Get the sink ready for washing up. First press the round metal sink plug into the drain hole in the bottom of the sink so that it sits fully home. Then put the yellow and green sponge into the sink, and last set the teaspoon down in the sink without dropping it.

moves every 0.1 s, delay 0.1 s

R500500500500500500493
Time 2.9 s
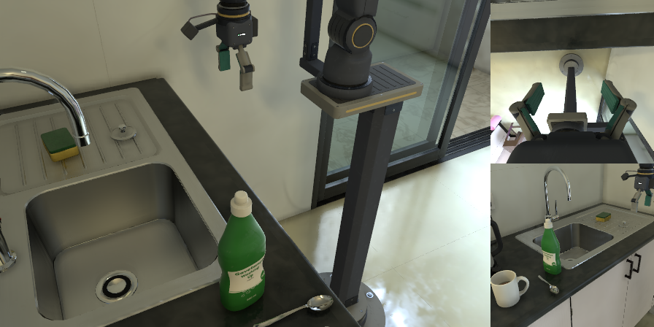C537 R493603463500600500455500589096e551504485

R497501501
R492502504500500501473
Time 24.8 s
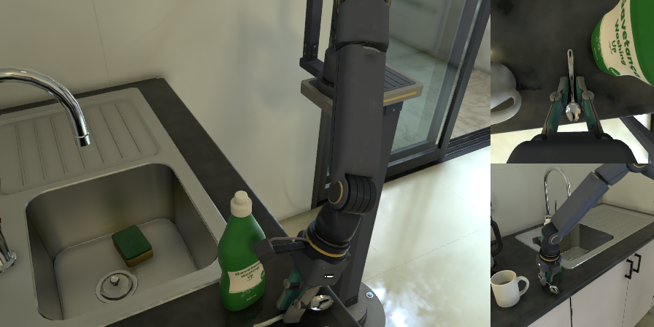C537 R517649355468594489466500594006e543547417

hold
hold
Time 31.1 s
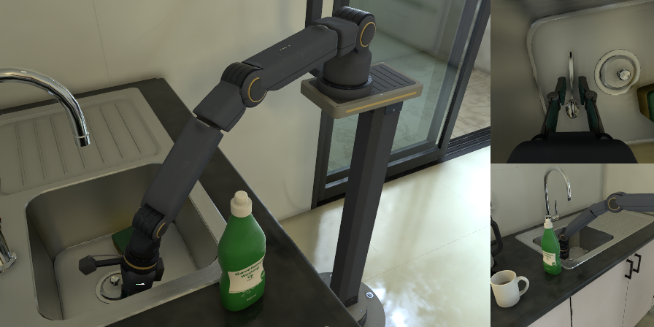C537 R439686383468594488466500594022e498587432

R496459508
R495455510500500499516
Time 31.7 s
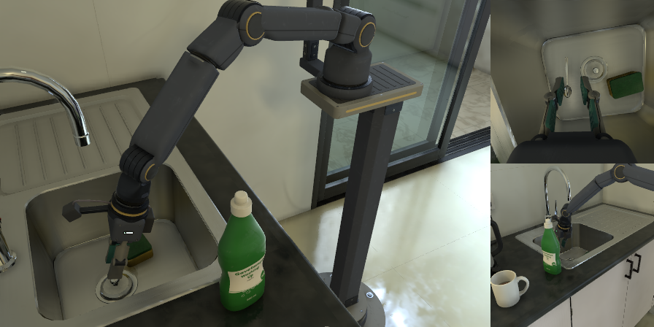C537 R437655387467594488466501594037e498559438

R506452494501500499539
R507455493501500499540
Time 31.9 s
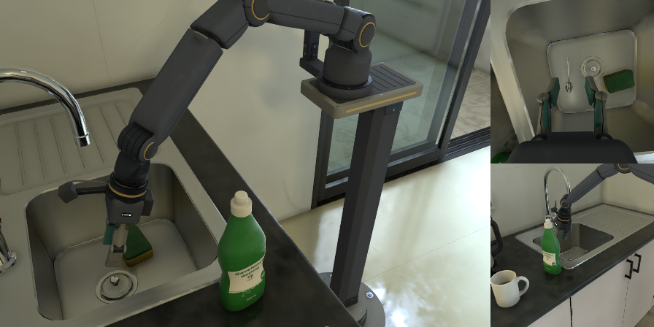C537 R439645386468594488466500594055e501552439

R506461494500500500536
R505470495500500500532
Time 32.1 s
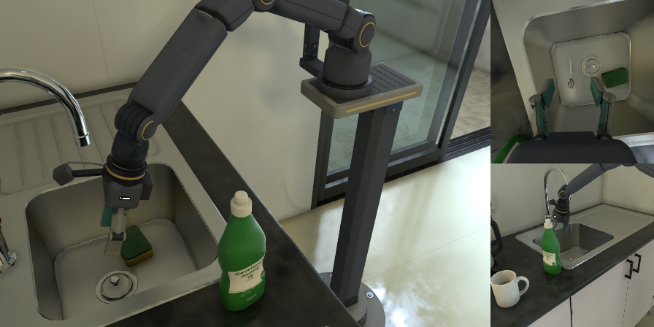C537 R440636384468594488466500594072e503547440

R503480497
R502489498
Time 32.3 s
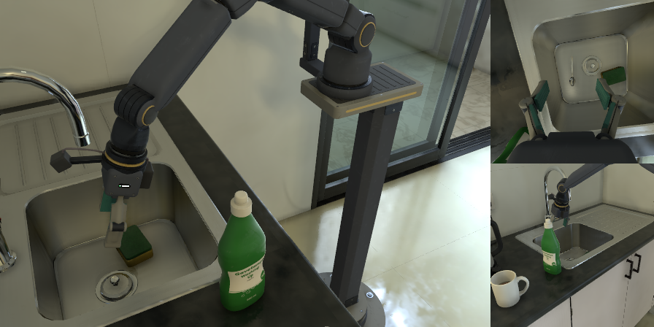C537 R441631384468594488466500594090e504545441

R501495499
hold
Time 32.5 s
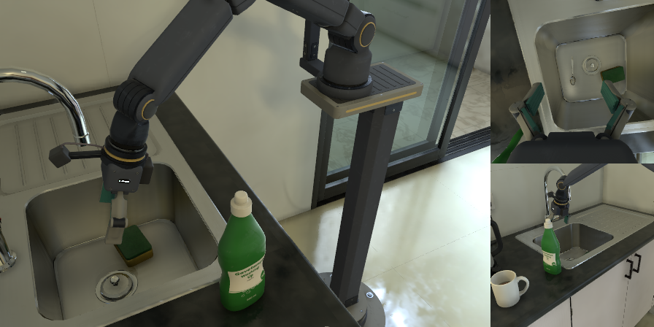C537 R441629383468594488466500594095e505545441

hold
hold
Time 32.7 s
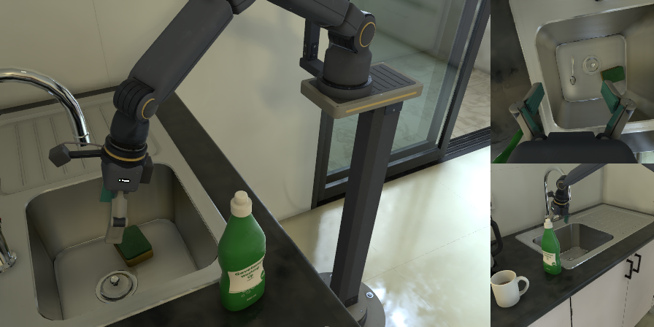C537 R441629383468594488466500594095e505545441

hold
hold
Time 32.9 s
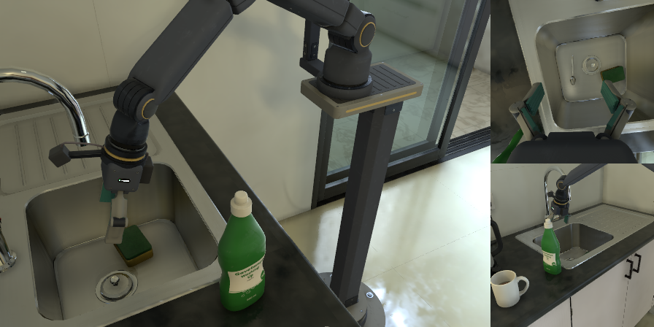C537 R441629383468594488466500594095e505545441

hold
hold
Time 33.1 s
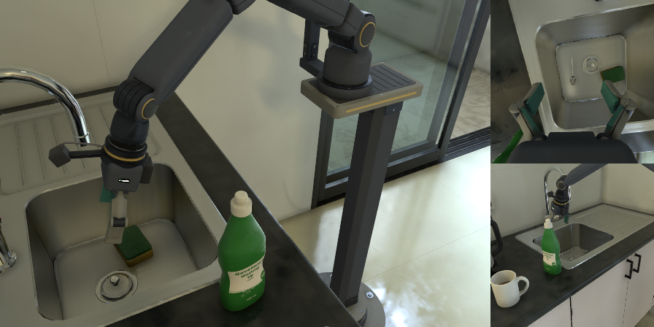C537 R441630383468594488466500594095e505545441

hold
hold
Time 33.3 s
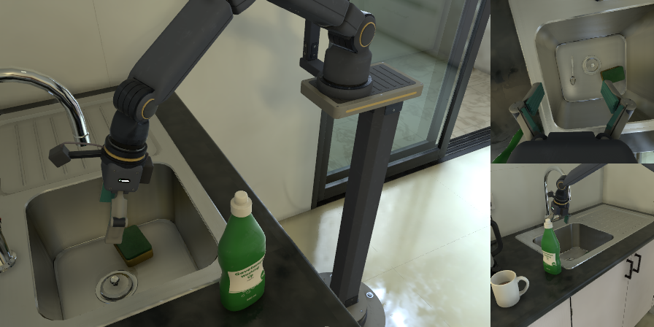C537 R441630383468594488466500594095e505545441

done
